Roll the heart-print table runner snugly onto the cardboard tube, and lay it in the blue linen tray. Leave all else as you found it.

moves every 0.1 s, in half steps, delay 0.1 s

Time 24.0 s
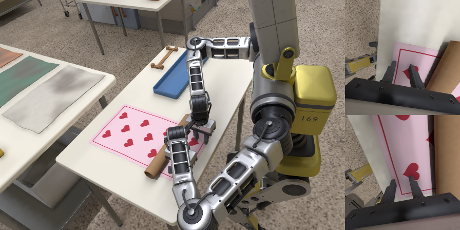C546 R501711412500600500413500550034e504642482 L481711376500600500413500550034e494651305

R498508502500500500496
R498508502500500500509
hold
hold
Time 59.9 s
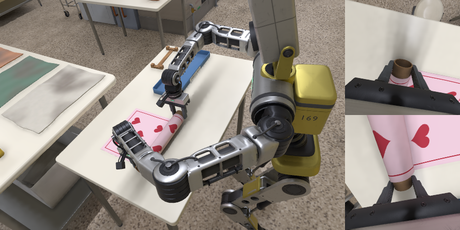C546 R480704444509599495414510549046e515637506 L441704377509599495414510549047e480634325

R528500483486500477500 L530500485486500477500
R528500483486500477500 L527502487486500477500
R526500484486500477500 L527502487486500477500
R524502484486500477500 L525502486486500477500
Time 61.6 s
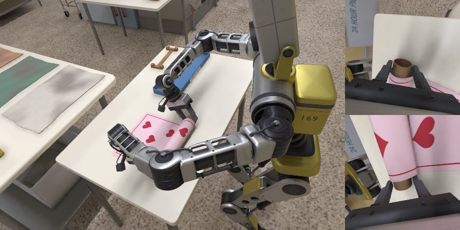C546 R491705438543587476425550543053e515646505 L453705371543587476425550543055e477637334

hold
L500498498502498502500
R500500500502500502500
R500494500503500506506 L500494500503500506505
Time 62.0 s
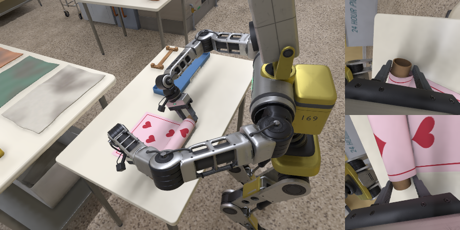C546 R491705438543587476425550543053e515646505 L453705371543587476424549543056e477637333

R500486502509500515500 L498486502509500515500
R500480502512500521503 L498478500512500521500
R500474500514500525500 L500474500514500525500e521472452
R500470498515500528500 L502472502515500528500
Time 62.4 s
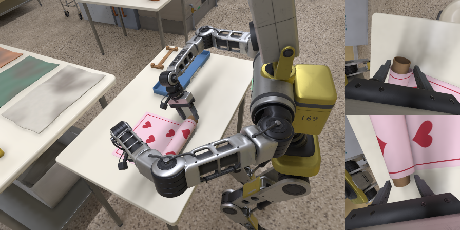C546 R491702438532593482419537546062e515642506 L453702371532593482419537546061e479635328

R499468494515500528500 L506468503516500526500
R497472486514500525495 L511470507516500526495
R496476478514500521500e486462477 L519476516514500523500
R497482470512500517495 L526482521510500517495
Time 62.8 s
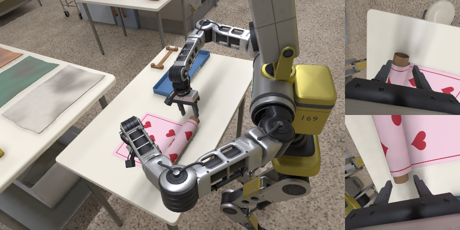C546 R491695436512599493414514549057e515634506 L455695372512599493414514549056e485630316

R498490462509500515500 L530490523509500513500
R496496459505500511495 L534498523507500511495
R496502459505500509500 L534502523505500509500e505492494
R497504464503500506495 L530504519503500506495
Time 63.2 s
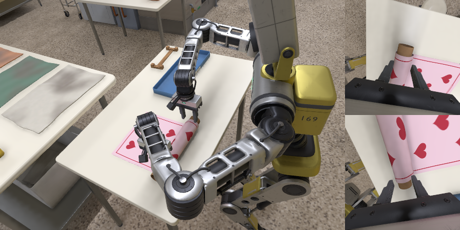C546 R490693428502600499413503550047e510629498 L462694377502600499413502549046e488629312

R499506472 L525506514
R502506482500500500495 L517508510500500500495
R503506488 L512506505
R503504494500500500495 L506504503500500498495
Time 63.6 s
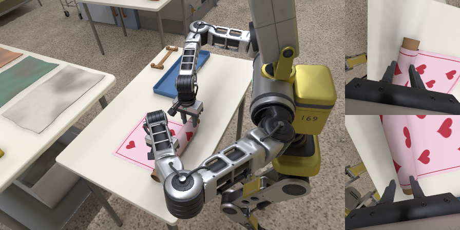C546 R490695422500600500413500550037e507629491 L467695380499600500413499549036e488629312

L502502500
R498500500500500500495 L500500500500500500496
hold
hold
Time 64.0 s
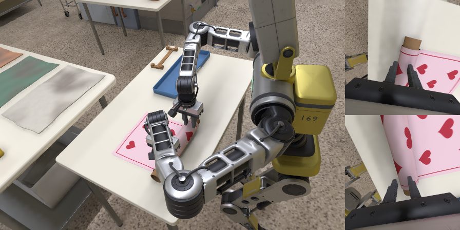C546 R490695422500600501413500550027e507629491 L467695380500600500413500549027e488629312

R504500498500500500503 L504500496500500500504
R510500497 L509500493
R515502491 L515502491
R517506490 L517506490
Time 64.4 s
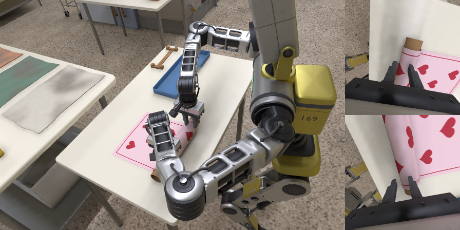C546 R492695421500600501413500550030e507629491 L468695379500600500413500549031e489629311

R517510492 L517510490
R515510491 L515512491
R511510495 L511512495
R506512497 L504512496
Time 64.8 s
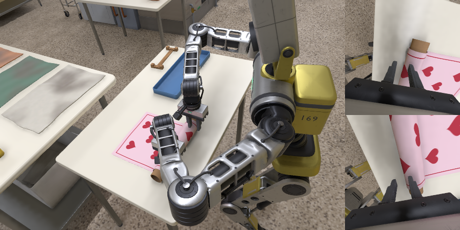C546 R495697419500600500413500550030e506630489 L472697377500600500413500549031e490630309

R502510500 L500510498
R498508500 L498506500
R494502503 L496502504
R491500505 L491500507
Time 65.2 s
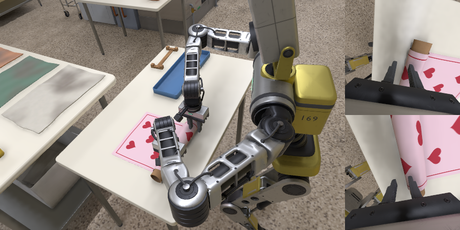C546 R495699419500600501413500550030e506631489 L472699377500600500413500549031e491631308

R487498507 L487500509
R483498508 L483500508
R479498512 L481500512
R477498514 L479500514
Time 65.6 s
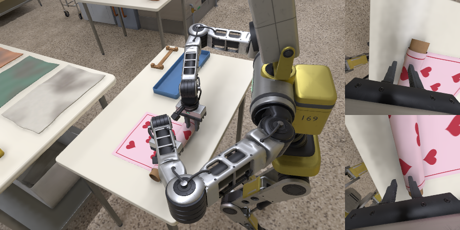C546 R492698421500600501413500550030e506631490 L469698379500600500413500549031e489631310

R477500514 L477500514
R477500514 L475502514
R477500514 L475504514
R475500514 L477504514
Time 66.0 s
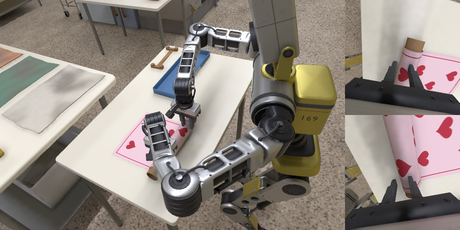C546 R487698424500600501413500550030e507631491 L464698382500600500413500549031e486631314

R477502514 L477504514e488494521
R477504514 L477506512
R475506514 L475508514
R475506514 L475510514
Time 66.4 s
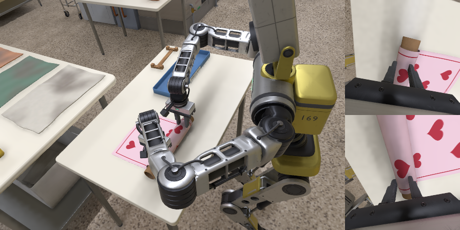C546 R482699427500600501413500550030e507632493 L458698385500600500413500549031e484630318

R475502514 L477506514
R477496514 L479500512
R477494514 L479496512500500500497
R477496514 L477496514500500500490
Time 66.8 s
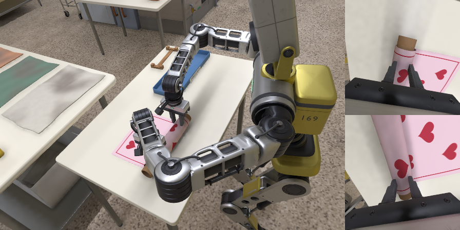C546 R477698430501600501413500550030e508633493 L453699388500600500413500549031e482630322

R477498514 L475498514
R477500512 L475502514500500500509
R479500512 L479502512
R481500510 L483502510
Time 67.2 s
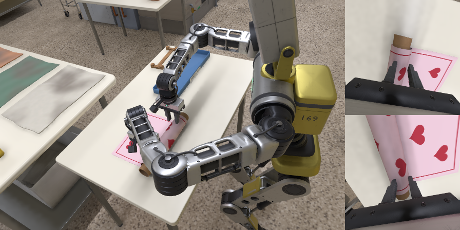C546 R471698433501600500413500550030e508633494 L448698391500600500413500549030e480631327

R485500507 L485502509
R489500505 L489502505
hold
hold
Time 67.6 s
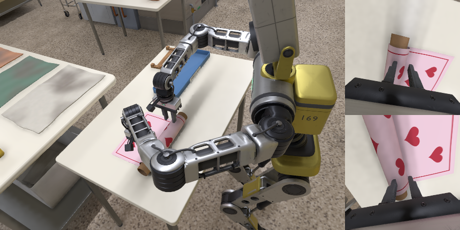C546 R469698434500600500413500550030e508633493 L445698392501600500413500549030e479631329

L500502500
hold
L498500500500500502504
L498492500
L496486496500500500515
L495484487502500502500
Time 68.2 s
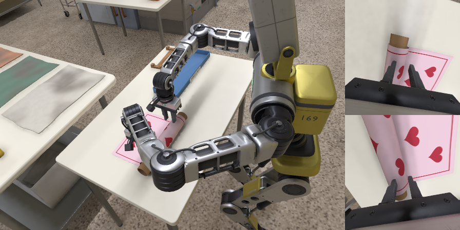C546 R469698434500600501413500550030e508633494 L445697392500600500413500549034e479631329

L494488479505500507512
L495492471507500511500e518490461
L493494465507500513508
L494498461507500513500
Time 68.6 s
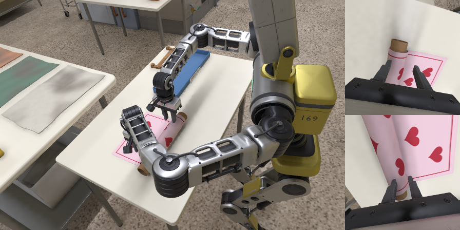C546 R469698434500600501413500550030e508633494 L444695388495600503413495549058e481629324

L496504459509500515500
L495512463510500517500
L497522472510500519500
L498528484510500519500
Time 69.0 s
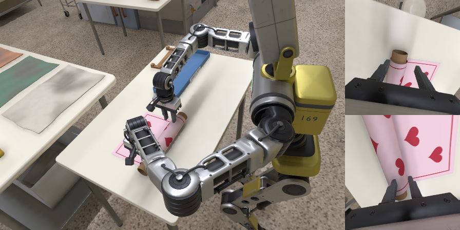C546 R469698434500600501413500550030e508633494 L443696380484598509414481548066e487631313

L499530492510500519497
L498528498510500519500
L500526500510500517496
L500520500507500513500
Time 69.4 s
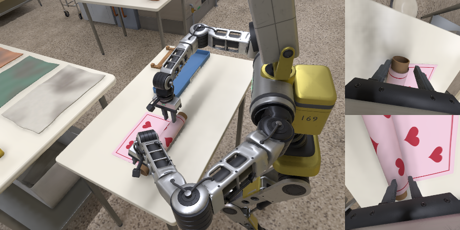C546 R469698434500600501413500550030e508633494 L442702377470594517418465546063e492635306

L500514500505500509496
L500508500
L502506500
hold
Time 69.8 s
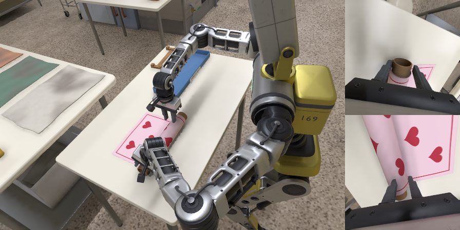C546 R469698434500600501413500550030e508633494 L442705377463591521421458544056e494637304

hold
hold
L500500500500500500492
hold
L500502498500500500492
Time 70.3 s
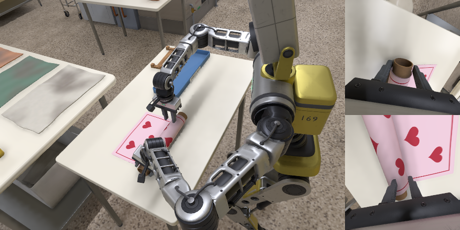C546 R469698434500600501413500550030e508633494 L443706377463591521421458544049e494637304

hold
L500500500500500500492
L500500500
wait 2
R500494500
R498488500
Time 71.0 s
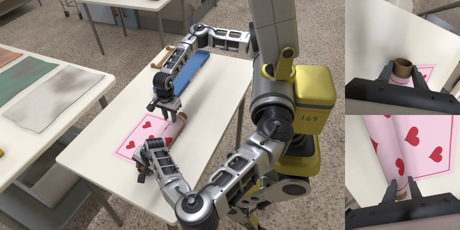C546 R469698434500600501413500550030e508633494 L443706377463591521421458544047e494637303

R494484499
R488486497
R481490492 L504500498
R475494488 L506500497
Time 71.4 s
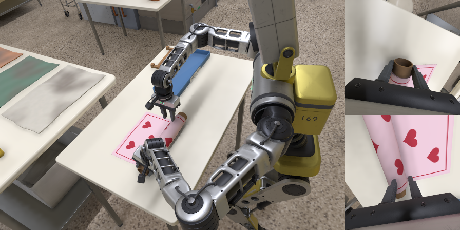C546 R467695434500600501413500550030e507632493 L443706377463591521421458544047e494637303

R469502483 L511500493
R464510480 L515500491
R462516478 L519500490
R464520479 L521500488
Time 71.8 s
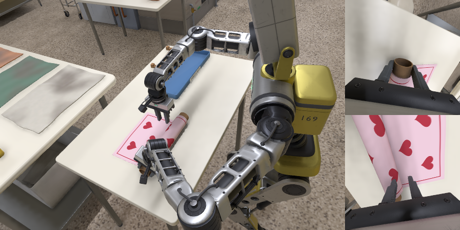C546 R461695430501600501413500550030e505633486 L445705376463591521421458544047e496637302

R466526477 L521500488
R468528477 L523500488
R474530481 L523502488
R479530484 L521500488
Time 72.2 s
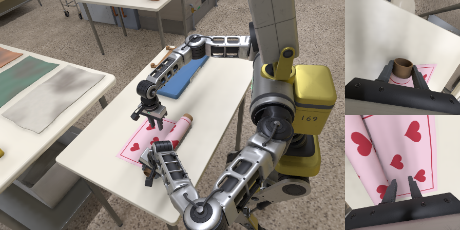C546 R453701425501600501413500550030e502637477 L450705373463591521421458544047e500638298

R485526487 L519500488
R491524491 L517500492
R494520495 L513500493
R498516496 L509500495
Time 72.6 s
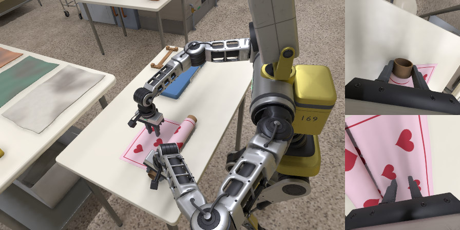C546 R450707423501600501413500550030e501641471 L454706371463590521421457544047e503638296

R500512498 L504502496
R500510500
R500508500
R500506500
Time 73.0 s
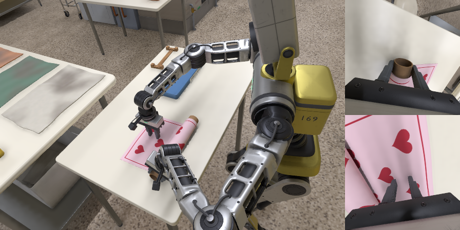C546 R449710422500600501413500550030e501642470 L455706370463590521421457544047e504638295

R500504500
R500504500
hold
hold
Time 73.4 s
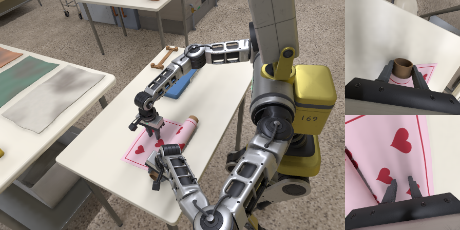C546 R449711422500600501413500550030e501643470 L455706370463590521421457544047e504638295

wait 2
L500500500496500496500
Re500502500 L502502498493500489500e485488513
L500502498492500483500
L500502500490502481500
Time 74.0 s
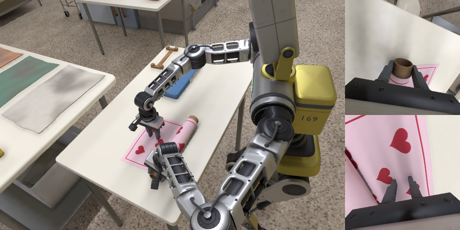C546 R449711422500600501413500550030e501643470 L455706370468593518419463545047e503637296

L500502500488502479500
L502500498486500477500
L502500500486500477500
L502500502490500479500
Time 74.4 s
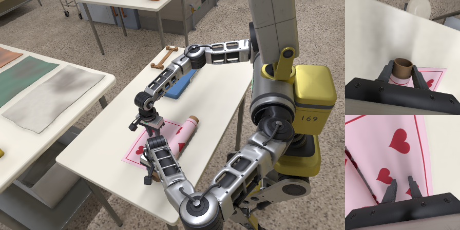C546 R449711422500600501413500550030e501643470 L455706370484598509414481548047e497635301

L500500500492500483500
L500500498493500487500
hold
L500500500500500498500
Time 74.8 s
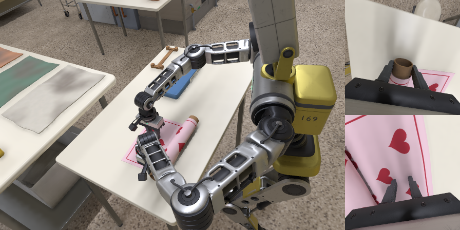C546 R449711422500600501413500550030e501643470 L456706370495600503413494549047e492634306

hold
hold
L500502500499500494500
L500502500495500487500
L500500500490500481500
